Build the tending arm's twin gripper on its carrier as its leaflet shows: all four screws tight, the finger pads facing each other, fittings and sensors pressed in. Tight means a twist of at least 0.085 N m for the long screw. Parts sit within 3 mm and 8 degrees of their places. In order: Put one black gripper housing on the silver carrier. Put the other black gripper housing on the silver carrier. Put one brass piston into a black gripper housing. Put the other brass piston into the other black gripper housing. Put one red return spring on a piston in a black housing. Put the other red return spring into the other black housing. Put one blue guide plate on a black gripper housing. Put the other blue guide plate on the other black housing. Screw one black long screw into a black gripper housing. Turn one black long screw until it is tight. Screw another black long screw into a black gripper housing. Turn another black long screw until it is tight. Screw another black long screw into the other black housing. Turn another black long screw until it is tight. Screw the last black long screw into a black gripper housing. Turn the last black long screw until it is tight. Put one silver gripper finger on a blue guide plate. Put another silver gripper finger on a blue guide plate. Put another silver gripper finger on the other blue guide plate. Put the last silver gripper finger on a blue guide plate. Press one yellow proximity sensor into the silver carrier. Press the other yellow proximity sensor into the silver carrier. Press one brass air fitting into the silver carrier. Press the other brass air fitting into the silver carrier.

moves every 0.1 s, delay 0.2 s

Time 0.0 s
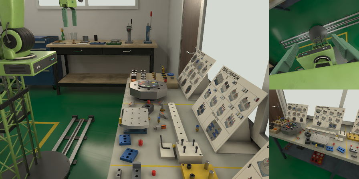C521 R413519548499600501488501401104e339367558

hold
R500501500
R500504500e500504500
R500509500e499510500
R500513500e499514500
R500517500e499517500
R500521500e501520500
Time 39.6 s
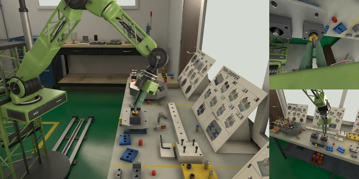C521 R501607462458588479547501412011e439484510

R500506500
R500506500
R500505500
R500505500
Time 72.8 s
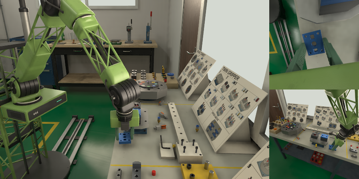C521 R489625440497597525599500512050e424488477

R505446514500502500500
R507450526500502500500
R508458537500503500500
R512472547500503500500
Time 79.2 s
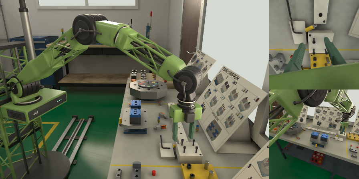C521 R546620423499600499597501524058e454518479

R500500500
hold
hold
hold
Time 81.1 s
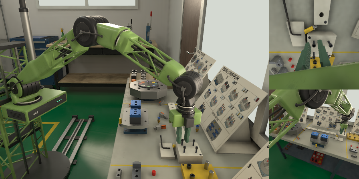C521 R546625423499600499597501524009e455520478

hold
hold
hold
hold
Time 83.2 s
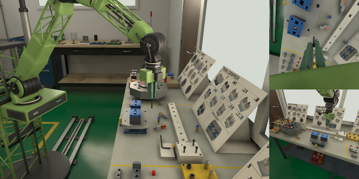C521 R515594467500600499575501566008e424472511

R471502541501488500500
R474503536500488501500
R481505527500489501500
R487506518501491500500
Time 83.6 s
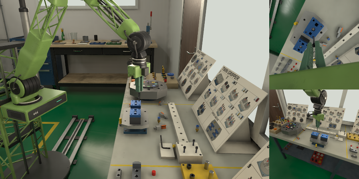C521 R501595486501600499561501579008e415463521

R493504509501495500500
hold
hold
hold
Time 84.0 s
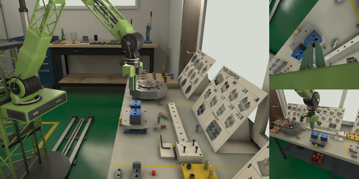C521 R496597493500600499552500586008e413462523

R500500500500500500507
R499502500
R499503500
R500504500
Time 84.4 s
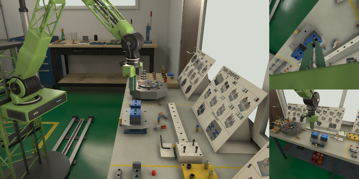C521 R496597492500600499552500586009e413462523

R500505500
R500506500
R500506500
R500506500
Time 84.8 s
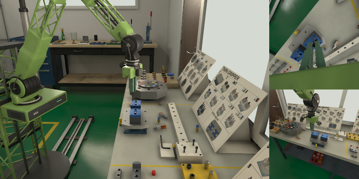C521 R496599492500600499552500586009e415462523

R500505500
R500505500
R500505500
R500506500
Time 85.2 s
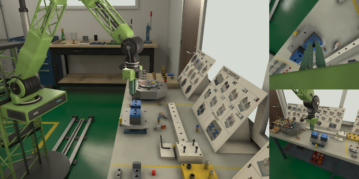C521 R496602492500600499552500586009e416463522

R500506500
R500506500
R500506500
R500506500
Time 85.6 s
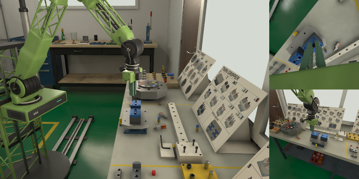C521 R496605492500600499552500586009e417464522

R500506500
R500505500
R500505500
R500506500
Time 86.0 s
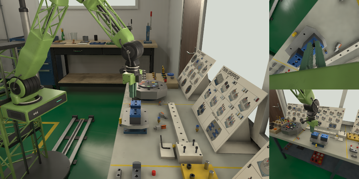C521 R496607492500600499552500586009e419465521

R501506500
R501505500
R500505500
R500506500
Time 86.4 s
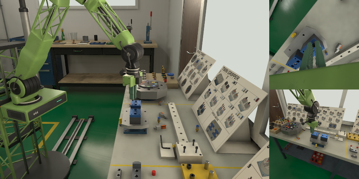C521 R496610492500600499552500586009e420466521

R500506500
R500505500
R500500500
hold
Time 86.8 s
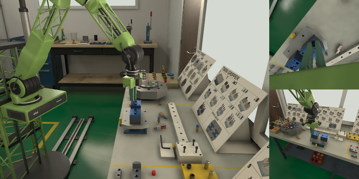C521 R496611493500600499552500586009e421467521

hold
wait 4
R499500501500500499500
R499501501
R499503501
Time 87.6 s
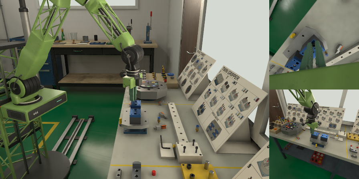C521 R496611493501600499552500586009e421467521

R499500500
hold
hold
hold
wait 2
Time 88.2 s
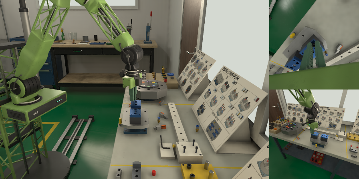C521 R496611493501600499552500586009e420467521

R499499501
R499498501
R499497501
hold
R499500500
R499500501
hold
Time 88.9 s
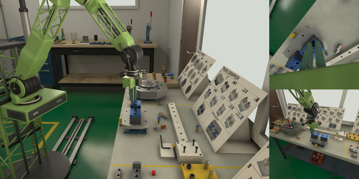C521 R496611493501600499552500586009e420466521

hold
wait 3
R498499501500500501500
R498498501
hold
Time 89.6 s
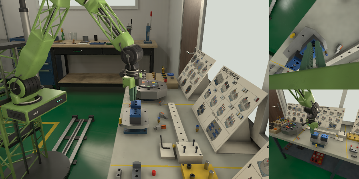C521 R496611493501600499552500586009e420466521

hold
R499502501
R500504501
R500506501
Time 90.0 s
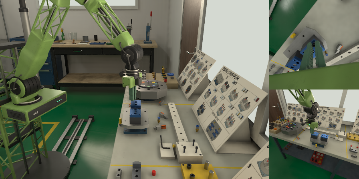C521 R496611493501600499552500586009e420466521

R500500500
hold
hold
hold
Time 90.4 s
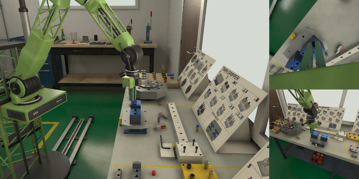C521 R496611493501600499552500586009e421467521

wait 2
R500500500500517500500
R500500500500534500500
R500500500500539500500
R500500500500539500500
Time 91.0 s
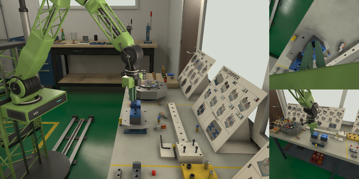C521 R496611493500600499577500564009e421467521

R500500500500539500500
R500500500500540500500
R500500500501540500500
R500500500501540500500
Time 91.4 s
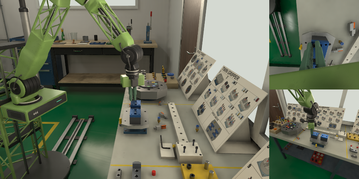C521 R497611494500600499599500516009e421467521

R500500500500540500500
R500500500500539500500
R500500500500539500500
R500500500500540500500
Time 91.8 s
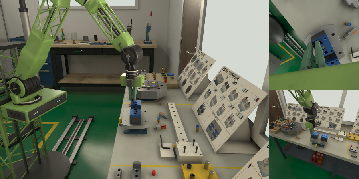C521 R498611494500600500587500450009e420466521

R500501500500540500500
R500500500500540500500
R500500500500540500500
R500500500500539500500
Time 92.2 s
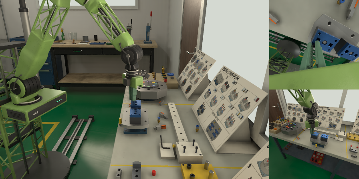C521 R499611494500600500542500409009e421466521

R500500500500539500500
R499500500500540500500
R499500500500540500500
R499500500500540500500
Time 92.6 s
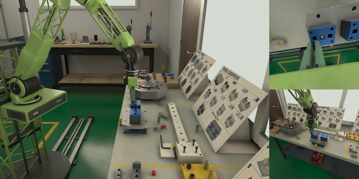C521 R499611493500600500490500400009e421467521

R499501500501540500500
R499501500501539500500
R499500500500539500500
R499500500500540501500
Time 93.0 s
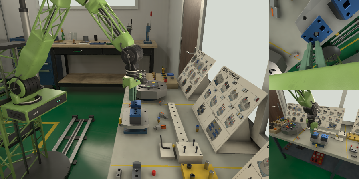C521 R499611492500600501435501424009e421467521

R499500500500540501500
R499500500500540500500
R499501500500540500500
R499501500500539500500
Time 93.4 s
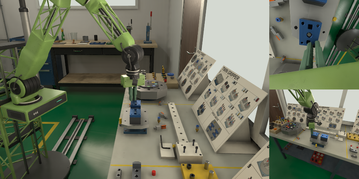C521 R498611491500600500403500475009e421467521

R500501500500539500500
R500501500500540500500
R500501500500540500500
R500501500500540500500
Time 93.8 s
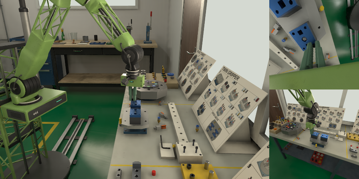C521 R498611491501600500406500535009e421467521

R500501500500540500500
R500501500500540500500
R500501500500539500500
R500501500500539500500
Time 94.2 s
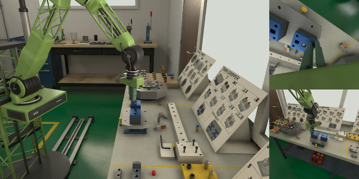C521 R497611491501600500450500587009e421467521

R500501500500540500500
R500501500500535500500
R500501500500519500500
R500501500500506500500
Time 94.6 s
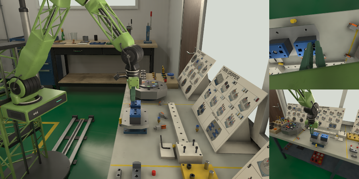C521 R496612492501600500498500600009e421467521

hold
hold
R500500500500482500514
R500499499500464500506
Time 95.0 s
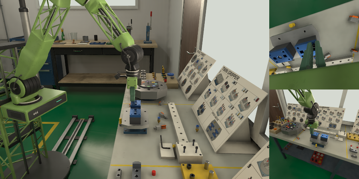C521 R496612492501600500500500600009e421467521

R500499499499459500500
R500500500499459500500
R500500501500459500500
R500500500500459500500
